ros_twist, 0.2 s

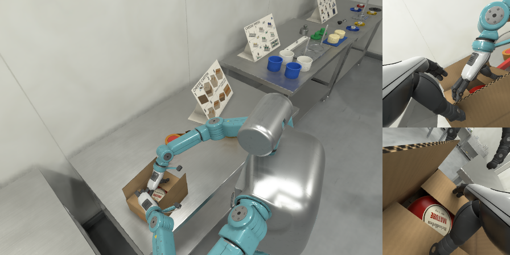R 522 124 871, 1 1 -100, 18 98 1, 96, tips 15 -37 105, 21 130 107, 4 131 108. L 484 218 980, 29 -40 -87, -91 17 -38, 86, tips 15 3 125, 21 -97 125, 4 -97 126. Base. Camera 45 601 1946, 35 -63 -70, -89 -45 -4

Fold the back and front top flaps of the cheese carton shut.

right_twist: {linear: {x: 0.000, y: 0.000, z: 0.000}, angular: {x: 0.00, y: 0.00, z: 0.00}}
right_gripper: {position: 0.096}
right_thumb: {thumb_x: 0.000, thumb_y: 0.000, thumb_z: 0.000}
right_index: {index_x: 0.000, index_y: 0.000, index_z: 0.000}
right_middle: {middle_x: 0.000, middle_y: 0.000, middle_z: 0.000}
left_twist: {linear: {x: 0.075, y: -0.016, z: -0.011}, angular: {x: -0.01, y: -0.02, z: 0.01}}
left_gripper: {position: 0.085}
left_thumb: {thumb_x: 0.000, thumb_y: 0.000, thumb_z: 0.000}
left_index: {index_x: 0.000, index_y: 0.000, index_z: 0.000}
left_middle: {middle_x: 0.000, middle_y: 0.000, middle_z: 0.000}
cmd_vel: {linear: {x: 0.000, y: 0.000}, angular: {z: 0.00}}
